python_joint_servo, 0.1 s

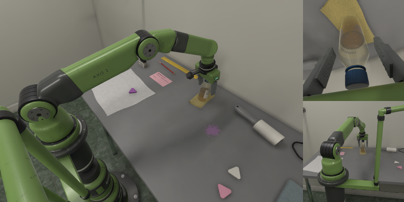R joints 12 69 42 -16 61 -17, 635 -129 77, 28 -6 -96, 20 98 0, 76. Camera 51 -417 588, 44 54 -71, 78 -63 0
arm.servo_j([0.201, 1.205, 0.729, -0.286, 1.068, -0.293])
arm.gripper.move(0.076)

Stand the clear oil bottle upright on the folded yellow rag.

arm.servo_j([0.201, 1.116, 0.811, -0.289, 1.077, -0.296])
